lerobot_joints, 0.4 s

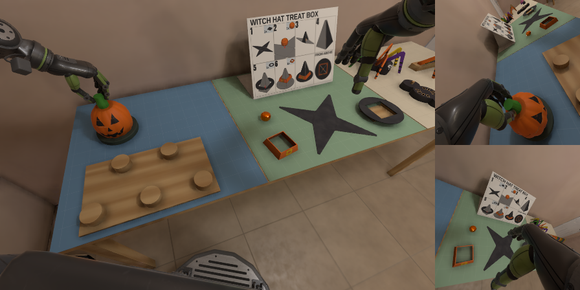R joints 86 43 -49 104 -116 106 -134, 511 -217 296, 0 0 -100, 100 0 0, 96, tips 15 -12 123, 21 106 124, 4 106 125, -13 107 122, -28 104 102. L joints 100 73 -97 72 120 -68 -50, 511 455 153, 1 -1 -100, -72 70 -1, 19, tips 17 -32 123, 23 -69 126, 4 -63 124, -13 -61 122, -27 -63 109. Torso joints 334. Base. Camera 97 12 515, 61 9 -79, 15 -99 0
{"right_j1.pos": 86.3, "right_j2.pos": 43.4, "right_j3.pos": -48.7, "right_j4.pos": 104.1, "right_j5.pos": -115.8, "right_j6.pos": 106.0, "right_j7.pos": -133.6, "right_grip.pos": 100, "right_thumb_x.pos": 15.0, "right_thumb_y.pos": -12.0, "right_thumb_z.pos": 123.1, "right_index_x.pos": 21.1, "right_index_y.pos": 105.6, "right_index_z.pos": 124.2, "right_middle_x.pos": 4.0, "right_middle_y.pos": 106.2, "right_middle_z.pos": 125.3, "right_ring_x.pos": -12.5, "right_ring_y.pos": 106.7, "right_ring_z.pos": 121.6, "right_little_x.pos": -28.1, "right_little_y.pos": 104.4, "right_little_z.pos": 102.2, "left_j1.pos": 100.3, "left_j2.pos": 72.9, "left_j3.pos": -97.0, "left_j4.pos": 72.4, "left_j5.pos": 120.0, "left_j6.pos": -67.5, "left_j7.pos": -49.8, "left_grip.pos": 19, "left_thumb_x.pos": 17.2, "left_thumb_y.pos": -32.4, "left_thumb_z.pos": 123.5, "left_index_x.pos": 23.2, "left_index_y.pos": -69.0, "left_index_z.pos": 125.9, "left_middle_x.pos": 4.0, "left_middle_y.pos": -63.0, "left_middle_z.pos": 123.7, "left_ring_x.pos": -12.6, "left_ring_y.pos": -60.7, "left_ring_z.pos": 121.7, "left_little_x.pos": -27.3, "left_little_y.pos": -62.6, "left_little_z.pos": 108.8, "t1.pos": 333.6, "forward.pos": 0.0, "left.pos": 0.0, "turn_left.pos": 0.0}

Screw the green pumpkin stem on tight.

{"right_j1.pos": 86.3, "right_j2.pos": 43.4, "right_j3.pos": -48.7, "right_j4.pos": 104.2, "right_j5.pos": -115.8, "right_j6.pos": 106.0, "right_j7.pos": -133.6, "right_grip.pos": 100, "right_thumb_x.pos": 14.9, "right_thumb_y.pos": -11.9, "right_thumb_z.pos": 123.1, "right_index_x.pos": 21.1, "right_index_y.pos": 105.6, "right_index_z.pos": 124.2, "right_middle_x.pos": 3.9, "right_middle_y.pos": 106.2, "right_middle_z.pos": 125.3, "right_ring_x.pos": -12.6, "right_ring_y.pos": 106.7, "right_ring_z.pos": 121.6, "right_little_x.pos": -28.2, "right_little_y.pos": 104.3, "right_little_z.pos": 102.2, "left_j1.pos": 101.0, "left_j2.pos": 72.9, "left_j3.pos": -96.6, "left_j4.pos": 72.2, "left_j5.pos": 119.6, "left_j6.pos": -68.9, "left_j7.pos": -49.5, "left_grip.pos": 27, "left_thumb_x.pos": 16.9, "left_thumb_y.pos": -27.9, "left_thumb_z.pos": 123.6, "left_index_x.pos": 23.3, "left_index_y.pos": -73.8, "left_index_z.pos": 126.3, "left_middle_x.pos": 3.6, "left_middle_y.pos": -67.4, "left_middle_z.pos": 124.1, "left_ring_x.pos": -12.6, "left_ring_y.pos": -65.8, "left_ring_z.pos": 121.7, "left_little_x.pos": -27.3, "left_little_y.pos": -67.6, "left_little_z.pos": 108.8, "t1.pos": 333.6, "forward.pos": 0.0, "left.pos": 0.1, "turn_left.pos": 0.0}
